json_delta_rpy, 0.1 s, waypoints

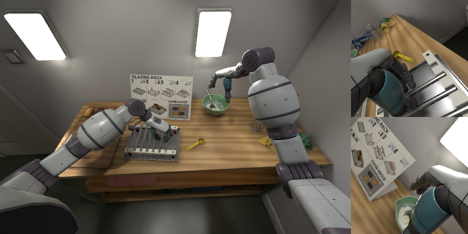R 741 -121 281, 0 0 -100, 82 57 0, 119, tips 21 -14 152, 30 130 154, 6 130 155. L 537 167 67, 0 0 -100, -11 99 0, 18, tips 22 -39 153, 34 -77 154, 10 -78 155. Base. Camera 111 13 725, 67 12 -73, 17 -99 0

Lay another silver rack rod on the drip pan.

{"right": {"position": {"x": 0.1, "y": -0.3, "z": 0.2}, "rotation": {"roll": -0.1, "pitch": -0.2, "yaw": -0.4}, "thumb": {"thumb_x": -0.1, "thumb_y": 0.1, "thumb_z": 0.0}, "index": {"index_x": 0.0, "index_y": -0.1, "index_z": 0.0}, "middle": {"middle_x": -0.1, "middle_y": -0.1, "middle_z": 0.0}}, "left": {"position": {"x": -0.1, "y": 1.1, "z": -0.3}, "grip": 0.18, "thumb": {"thumb_x": -1.0, "thumb_y": 4.0, "thumb_z": 1.0}, "index": {"index_x": 0.0, "index_y": 0.7, "index_z": 0.0}, "middle": {"middle_x": 0.0, "middle_y": 0.4, "middle_z": -0.1}}, "base": {"forward": -0.8, "left": -0.5, "turn_left": 0.0}}
